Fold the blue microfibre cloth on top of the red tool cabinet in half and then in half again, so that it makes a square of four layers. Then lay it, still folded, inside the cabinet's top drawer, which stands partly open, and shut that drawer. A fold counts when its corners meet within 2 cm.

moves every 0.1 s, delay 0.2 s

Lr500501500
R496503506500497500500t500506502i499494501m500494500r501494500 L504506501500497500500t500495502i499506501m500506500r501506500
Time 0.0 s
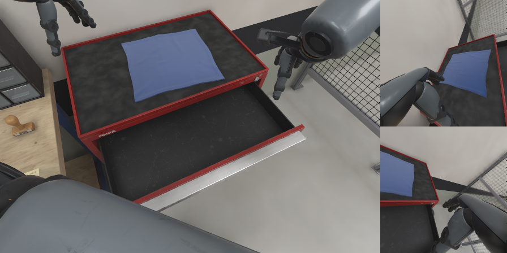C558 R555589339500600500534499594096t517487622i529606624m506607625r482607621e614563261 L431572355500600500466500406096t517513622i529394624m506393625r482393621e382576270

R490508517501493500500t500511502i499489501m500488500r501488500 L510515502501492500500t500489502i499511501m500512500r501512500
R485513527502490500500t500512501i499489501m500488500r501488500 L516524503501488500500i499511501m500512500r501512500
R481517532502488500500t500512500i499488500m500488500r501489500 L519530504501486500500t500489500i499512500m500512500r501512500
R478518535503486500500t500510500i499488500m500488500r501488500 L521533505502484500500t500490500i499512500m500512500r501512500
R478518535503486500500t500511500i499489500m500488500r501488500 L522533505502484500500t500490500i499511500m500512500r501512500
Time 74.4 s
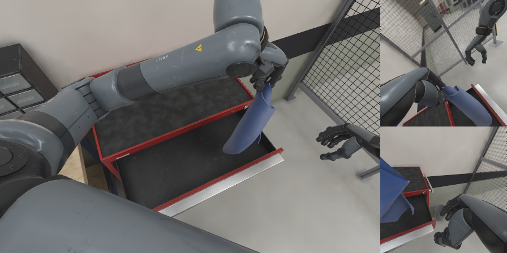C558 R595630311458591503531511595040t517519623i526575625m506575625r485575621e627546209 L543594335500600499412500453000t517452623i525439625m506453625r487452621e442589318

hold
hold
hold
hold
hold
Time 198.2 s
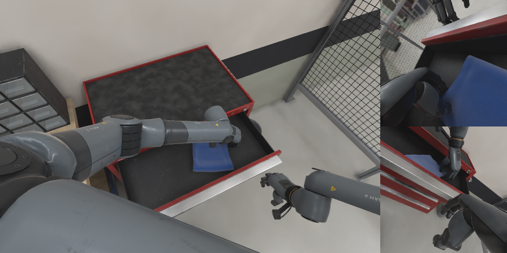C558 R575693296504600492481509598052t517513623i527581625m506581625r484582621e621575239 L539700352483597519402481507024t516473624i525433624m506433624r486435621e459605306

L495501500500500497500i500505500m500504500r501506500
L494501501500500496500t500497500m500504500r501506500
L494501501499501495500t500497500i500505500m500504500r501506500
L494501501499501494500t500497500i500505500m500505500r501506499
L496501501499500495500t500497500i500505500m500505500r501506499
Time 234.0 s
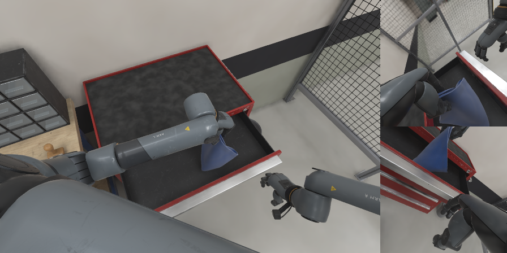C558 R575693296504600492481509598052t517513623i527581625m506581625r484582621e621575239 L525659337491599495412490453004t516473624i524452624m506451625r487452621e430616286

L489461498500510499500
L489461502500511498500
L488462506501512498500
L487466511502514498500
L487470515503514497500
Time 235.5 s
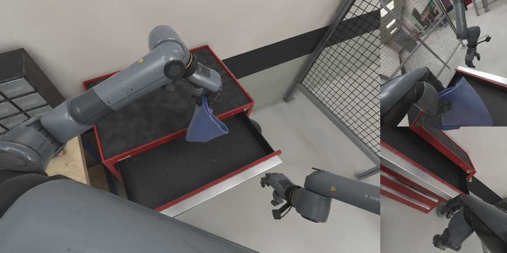C558 R575693296504600492481509598052t517513623i527581625m506581625r484582621e621575239 L512621345500600507400500498004t518472624i524451624m506452625r487452621e415599299

hold
hold
hold
hold
hold
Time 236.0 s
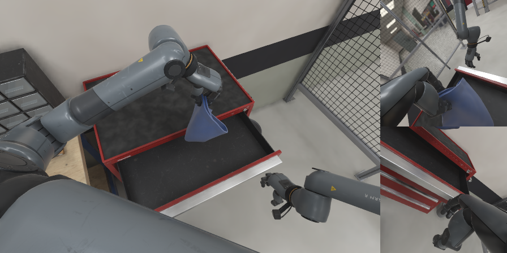C558 R575693296504600492481509598052t517513623i527581625m506581625r484582621e621575239 L512621345500600507400500498004t518472624i524451624m506452625r487452621e415599299

hold
hold
hold
hold
hold
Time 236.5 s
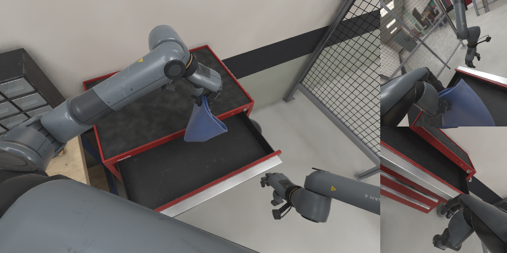C558 R575693296504600492481509598052t517513623i527581625m506581625r484582621e621575239 L512621345500600507400500498004t518472624i524451624m506452625r487452621e415599299

hold
hold
hold
hold
hold
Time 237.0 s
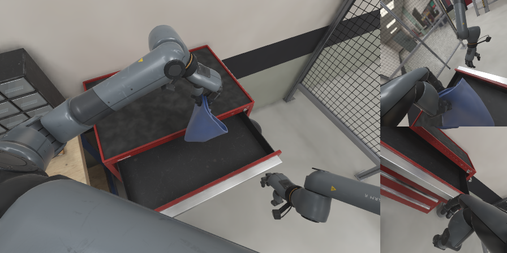C558 R575693296504600492481509598052t517513623i527581625m506581625r484582621e621575239 L512621345500600507400500498004t518472624i524451624m506452625r487452621e415599299

hold
hold
hold
hold
hold
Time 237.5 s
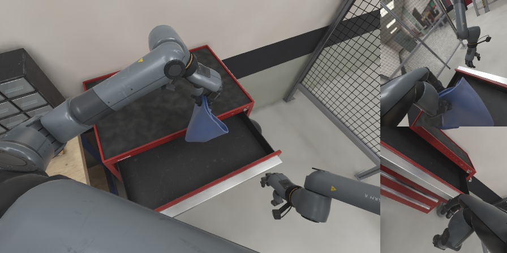C558 R575693296504600492481509598052t517513623i527581625m506581625r484582621e621575239 L512621345500600507400500498004t518472624i524451624m506452625r487452621e415599299

hold
hold
hold
hold
hold
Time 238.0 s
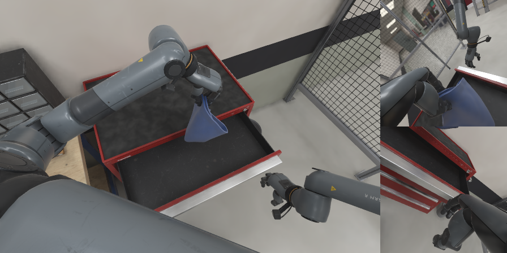C558 R575693296504600492481509598052t517513623i527581625m506581625r484582621e621575239 L512621345500600507400500498004t518472624i524451624m506452625r487452621e415599299

hold
L495501507500502498500
L490501515501503496500
L485502522501504494500
L482502527501505493500
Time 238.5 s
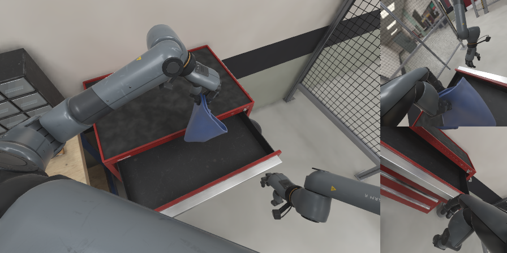C558 R575693296504600492481509598052t517513623i527581625m506581625r484582621e621575239 L510621347502600507400502500004t518472624i524451624m506452625r487452621e415599299

L481502530501506492500
L481503530502506492500
L483505527502506493500
L485508523501505494500
L488510519501504494500i499514494
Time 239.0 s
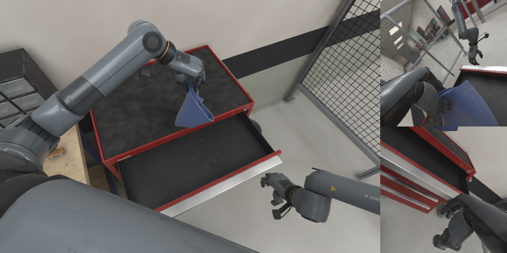C558 R575693296504600492481509598052t517513623i527581625m506581625r484582621e621575239 L501622362517598509402516510004t518471624i524451625m506451625r487452621e413598298

L490511516501504495500
L491509513501503496500
L493507510501502497500
L496504505
L499501502
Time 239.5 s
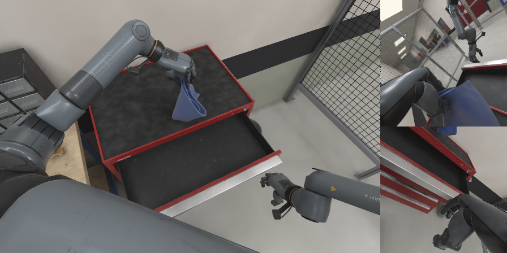C558 R575693296504600492481509598052t517513623i527581625m506581625r484582621e621575239 L496627371527596509405525518004t518471624i524451625m506451625r487452621e415598299

hold
hold
L500499499500501500500
hold
hold
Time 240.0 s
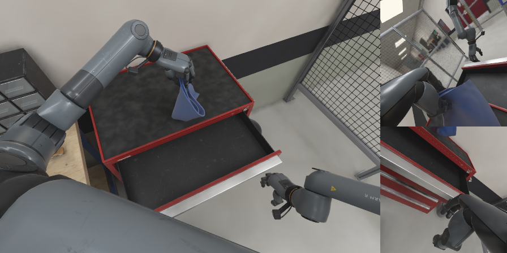C558 R575693296504600492481509598052t517513623i527581625m506581625r484582621e621575239 L495628372528596509405526518004t518471624i524451625m506451625r487452621e415598300

hold
L500500500
hold
hold
hold
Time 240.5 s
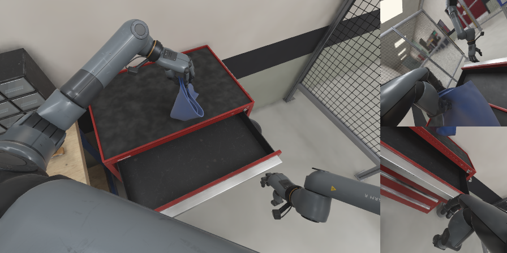C558 R575693296504600492481509598052t517513623i527581625m506581625r484582621e621575239 L495628372528596509405526519004t518471624i524451625m506451625r487452621e415598300

hold
hold
hold
hold
hold
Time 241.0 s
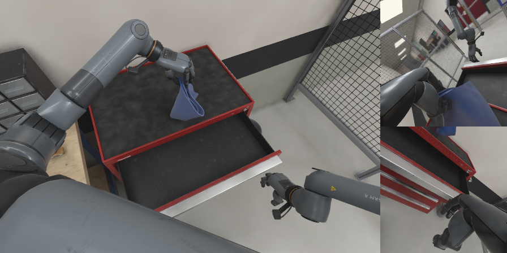C558 R575693296504600492481509598052t517513623i527581625m506581625r484582621e621575239 L495628372528596509405526519004t518471624i524451625m506451625r487452621e415598300

hold
hold
hold
hold
hold
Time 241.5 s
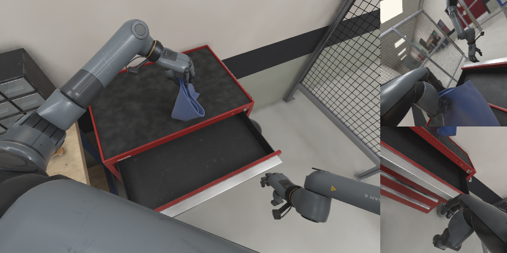C558 R575693296504600492481509598052t517513623i527581625m506581625r484582621e621575239 L495628372528596509405526519004t518471624i524451625m506451625r487452621e415598300

hold
L499508499500500499500
L497515499
L493515497500500498500
L489511496500501498500
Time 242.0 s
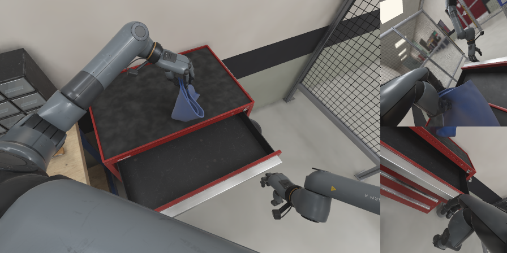C558 R575693296504600492481509598052t517513623i527581625m506581625r484582621e621575239 L495630372528595509405526519004t518471624i524450625m506451625r487452621e415599300

L485504494
L481498494500500499500
L479497494
L478498495499500499500
L479498497
